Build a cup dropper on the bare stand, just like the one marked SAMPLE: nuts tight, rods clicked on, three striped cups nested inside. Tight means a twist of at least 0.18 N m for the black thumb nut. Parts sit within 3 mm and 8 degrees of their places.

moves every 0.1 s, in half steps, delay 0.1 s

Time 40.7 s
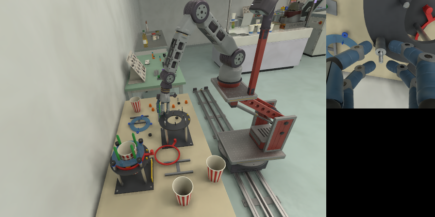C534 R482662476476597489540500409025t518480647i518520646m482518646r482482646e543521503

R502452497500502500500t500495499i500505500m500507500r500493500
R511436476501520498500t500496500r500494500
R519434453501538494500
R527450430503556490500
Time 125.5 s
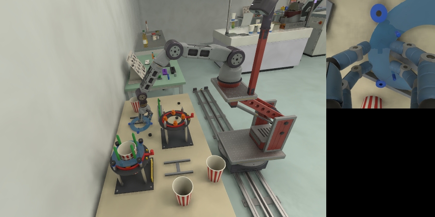C534 R446703512499599512423507436028t518478646i518522646m482522646r482478646e509570515

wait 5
R502480501494500506500
R505456498491500511500
R522428489492506510500t500518493i500473489m500474489r500526489
R539414476496510503500
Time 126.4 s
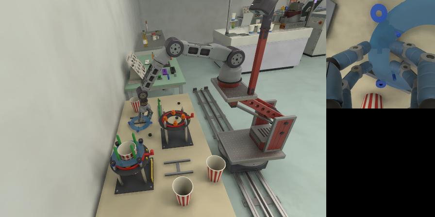C534 R447697511494600508423501436028t518478646i518522646m482522646r482478646e512561516

R548404467497514498500t500521492i500470487m500471487r500530487
R552408465497516498500t500523490i500467484m500467484r500533484
R554408464498518499500t500524489i500465483m500466483r500535483
R553408466499516497500
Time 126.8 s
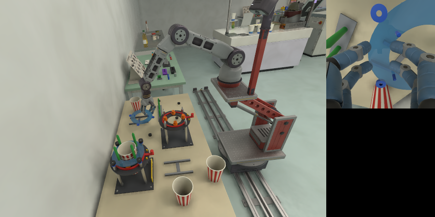C534 R456678505495600507417499445027t519479646i518522646m482521645r482478645e522542513

R553408466497516496500r500534483
R553410466497516498500
R557410463498516499500
R560418462499516497500
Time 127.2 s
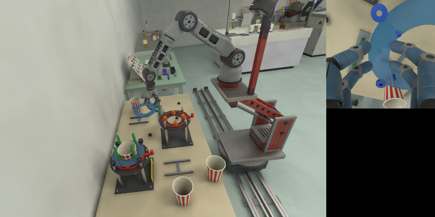C534 R468659497496600506411499455027t519479645i518522646m482522645r482479645e535526511

R572444453497518496500
R583472445495522497500
R590490440495524497500
R593496440497522498500
